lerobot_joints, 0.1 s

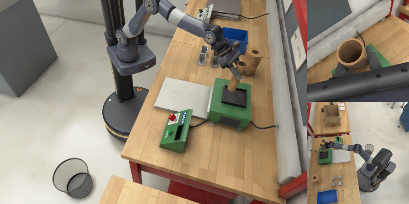R joints -23 45 47 0 34 0, 755 289 1186, 75 31 -59, 38 -92 0, 39. Torso joints 530. Camera 1186 -395 1831, -56 30 -77, 46 89 1
{"j1.pos": -22.5, "j2.pos": 45.0, "j3.pos": 47.5, "j4.pos": 0.4, "j5.pos": 33.5, "j6.pos": -0.2, "grip.pos": 35, "t1.pos": 530.0}

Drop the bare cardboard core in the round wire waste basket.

{"j1.pos": -22.2, "j2.pos": 44.9, "j3.pos": 47.8, "j4.pos": 0.7, "j5.pos": 33.2, "j6.pos": -0.4, "grip.pos": 31, "t1.pos": 530.0}
